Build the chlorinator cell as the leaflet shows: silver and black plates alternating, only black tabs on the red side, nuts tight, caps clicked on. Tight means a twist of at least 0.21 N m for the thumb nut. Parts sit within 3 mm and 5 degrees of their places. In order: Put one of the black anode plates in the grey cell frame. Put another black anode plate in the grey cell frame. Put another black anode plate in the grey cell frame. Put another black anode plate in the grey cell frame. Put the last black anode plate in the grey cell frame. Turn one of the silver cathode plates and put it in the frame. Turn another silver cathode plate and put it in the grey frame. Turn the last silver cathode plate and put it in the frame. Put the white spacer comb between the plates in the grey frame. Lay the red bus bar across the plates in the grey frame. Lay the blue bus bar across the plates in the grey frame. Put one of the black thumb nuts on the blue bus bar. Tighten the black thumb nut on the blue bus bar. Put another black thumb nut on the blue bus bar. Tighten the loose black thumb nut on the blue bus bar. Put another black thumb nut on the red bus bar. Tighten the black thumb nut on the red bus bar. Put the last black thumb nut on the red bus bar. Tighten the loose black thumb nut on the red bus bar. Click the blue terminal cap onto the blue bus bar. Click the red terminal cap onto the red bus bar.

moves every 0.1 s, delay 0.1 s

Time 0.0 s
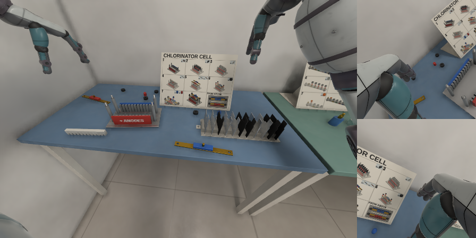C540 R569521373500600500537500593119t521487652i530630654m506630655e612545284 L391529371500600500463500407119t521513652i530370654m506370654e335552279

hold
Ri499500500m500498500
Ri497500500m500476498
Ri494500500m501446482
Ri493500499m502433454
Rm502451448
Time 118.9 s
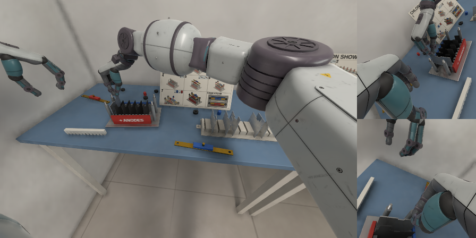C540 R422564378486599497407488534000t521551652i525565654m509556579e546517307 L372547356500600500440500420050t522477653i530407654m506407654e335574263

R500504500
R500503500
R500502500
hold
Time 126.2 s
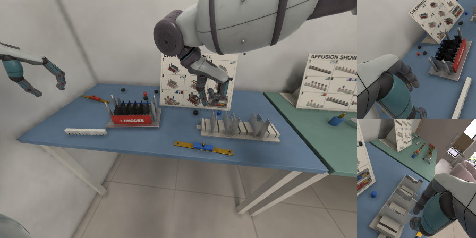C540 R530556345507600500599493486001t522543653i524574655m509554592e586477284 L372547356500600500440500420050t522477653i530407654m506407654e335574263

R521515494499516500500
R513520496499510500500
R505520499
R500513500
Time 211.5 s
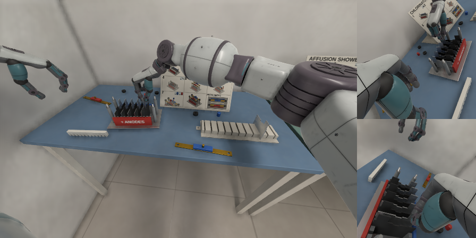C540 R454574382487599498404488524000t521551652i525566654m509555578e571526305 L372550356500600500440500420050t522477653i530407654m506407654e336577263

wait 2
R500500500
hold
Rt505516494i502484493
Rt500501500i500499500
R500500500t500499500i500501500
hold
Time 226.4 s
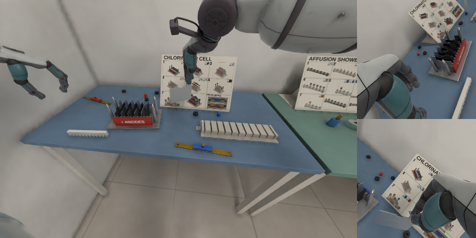C540 R508542366495599510482490598000t522553652i525568654m509556579e615492274 L372550356500600500440500420050t522477653i530407654m506407654e336577263

R475499509501481501500
R475500509500480502500
R474499509500480502500
R474501509500481502500e487515515
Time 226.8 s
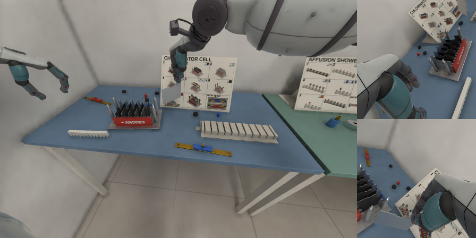C540 R497542369492599508456489589000t522553652i525568654m509556579e611498279 L372551357500600500440500420050t522477653i530407654m506407654e336577263

R473500509500481501500
R474499509500481501500
R473499509500481501500
R474500510500481502500
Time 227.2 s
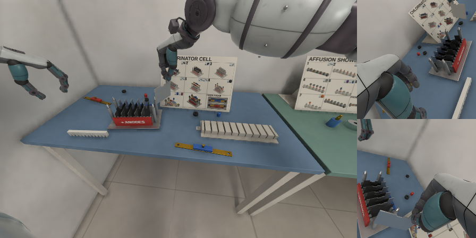C540 R486542373490599506433489574000t522553652i525568654m509556579e605504286 L372551357500600500440500420050t522477653i530407654m506407654e336577263

R474500511500480502500e474518519
R474500510500480501500e471511518 Le500501501
R473499509500481500500
R473503509499481500500
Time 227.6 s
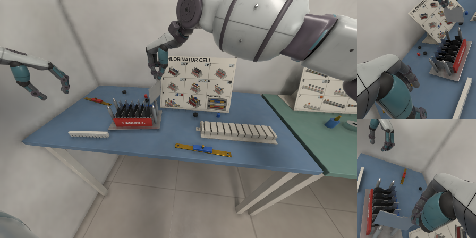C540 R475542377487599503416488552000t522553652i525568654m509556579e594510294 L372551357500600500440500420050t522477653i530407654m506407654e336577263

R473498510500481501500
R475502508500482501500e462513516
R481507506500487500500
R488511504500492500500
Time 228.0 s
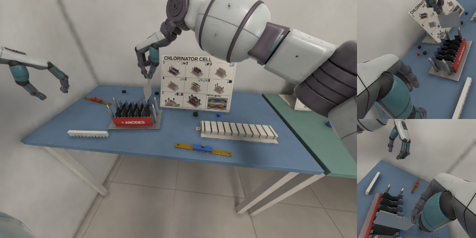C540 R465543380486599499405487528000t522553652i525568654m509556579e579519301 L373552357500600500440500420050t522477653i530407654m506407654e336578263

R496516502
R499512501
R501509500t507527488i506468484
R501506500
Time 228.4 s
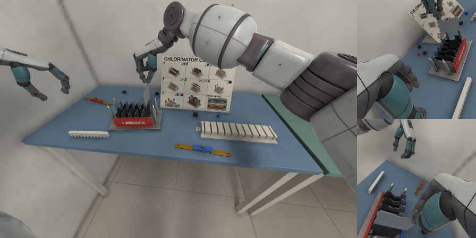C540 R462549381487599498404487524000t522553652i525568654m509556579e574523303 L373552357500600500440500420050t522477653i530407654m506407654e337578262

hold
hold
hold
hold
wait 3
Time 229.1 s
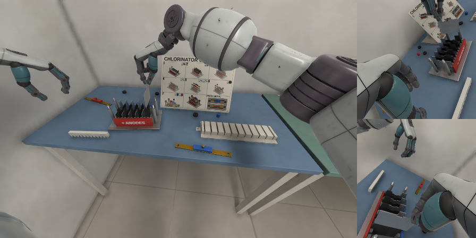C540 R463550381487599498404487524000t521552652i525567654m509556579e575524303 L373552357500600500440500420050t522477653i530407654m506407654e337578263

R500503500500499500500 Le499503503
R500505499500498499500
R500509499500498499500
R499508499501498499500
R500512499
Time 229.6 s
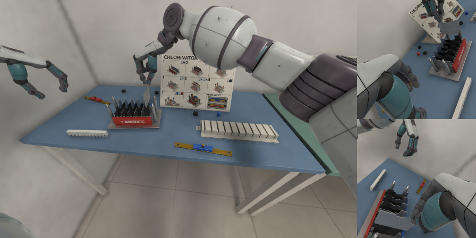C540 R463550381487599498403488522000t521552652i525567654m509556579e574523303 L372550356500600500440500420050t522477653i530407654m506407654e336576263

R500512500
R500512501
R500513500
R500512500
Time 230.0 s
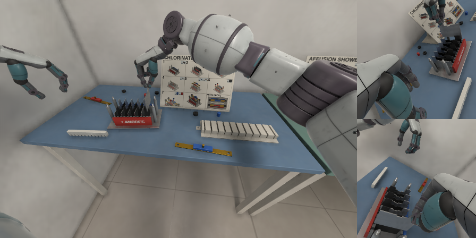C540 R463555381488599498403489521000t521552652i525567654m509556579e575527304 L372550356500600500440500420050t522477653i530407654m506407654e336577263

R501511499
R501509499e502502500
R501508499
R500504500
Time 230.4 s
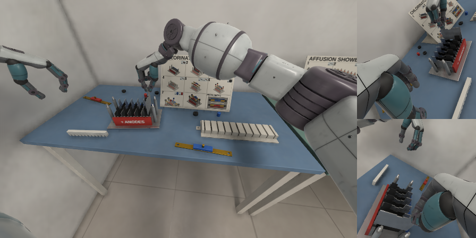C540 R463560380488599498403489521000t521552652i525567654m509556579e575529303 L372550356500600500440500420050t522477653i530407654m506407654e336577263

hold
hold
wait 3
R500500501
R500501501
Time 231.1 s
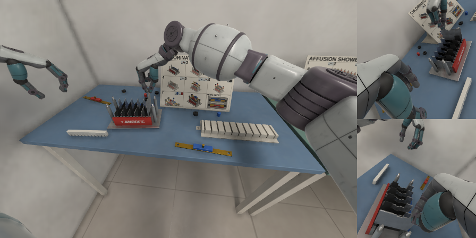C540 R463561380488599498403489521000t521552652i525567654m509556579e576529303 L372550356500600500440500420050t522477653i530407654m506407654e336577263

R500503500
R501504500
R501503500
R500503500
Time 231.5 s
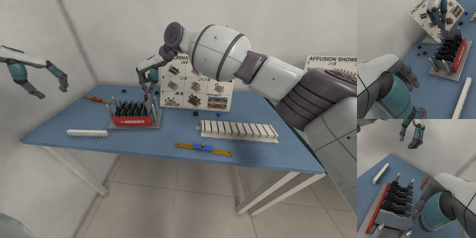C540 R463562381488599498403489521000t521552652i525567654m509556579e576530303 L372550356500600500440500420050t522477653i530407654m506407654e336577263

R500503500
R500504500
R500505500
R500506499
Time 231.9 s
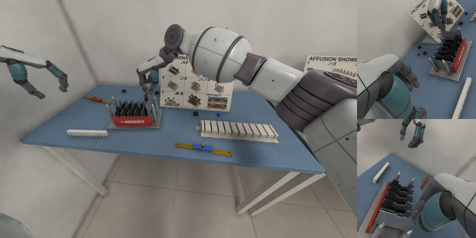C540 R463563381488599498403489521000t521552652i525567654m509556579e576531303 L372550356500600500440500420050t522477653i530407654m506407654e336577263

R500506500
R500505500
R499505500
R500505499
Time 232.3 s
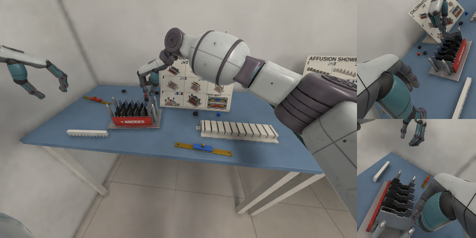C540 R463566381488599498403489521000t521552652i525567654m509556579e576533303 L372550356500600500440500420050t522477653i530407654m506407654e336577263

R500506499
R500506500
R500506500
R500505500
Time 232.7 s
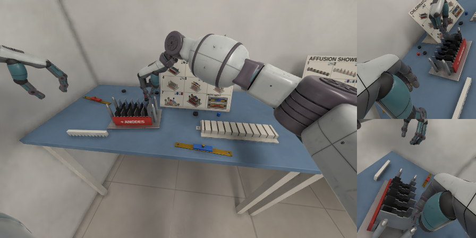C540 R463568381488599498403489521000t521552652i525567654m509556579e576534303 L372550356500600500440500420050t522477653i530407654m506407654e336577263

R500505500e500499500
R500504500
hold
hold
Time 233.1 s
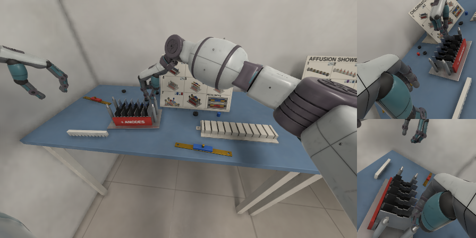C540 R463570381488599498403489521000t521552652i525567654m509556579e576535303 L372550356500600500440500420050t522477653i530407654m506407654e336577263

hold
Rt506521492i505476489
Rt502507498i502491497
Rt500499500i500501500
hold
Rt500499500
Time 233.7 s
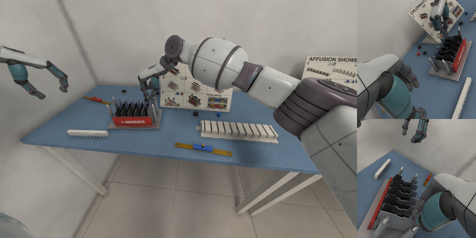C540 R463571381488599498403489521000t521552652i525569655m509556579e576535303 L372550356500600500440500420050t522477653i530407654m506407654e336577263

Rt500498500i500499499
Rt500497500i500501499
Rt500496500
hold
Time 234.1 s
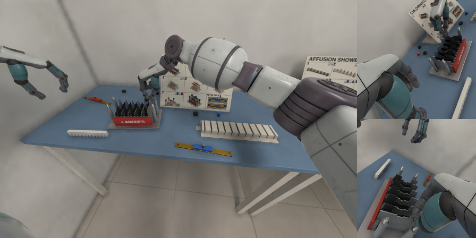C540 R463571381488599498403489521000t522551652i525571654m509556579e576535303 L372550356500600500440500420050t522477653i530407654m506407654e336577263

R501499500t500495501
R501498500i500499500
R501497500t499495501
R501497500i500499500
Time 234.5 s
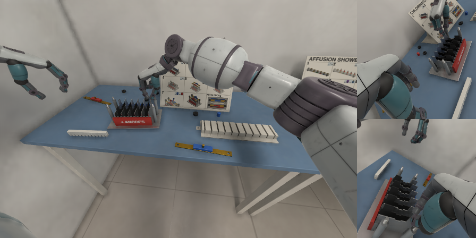C540 R463570381488599498403489521000t523549652i525571654m509556579e576535303 L372550356500600500440500420050t522477653i530407654m506407654e336577263

R501496501t498496501
R501496501
Rt498497501
R500499500t498497501
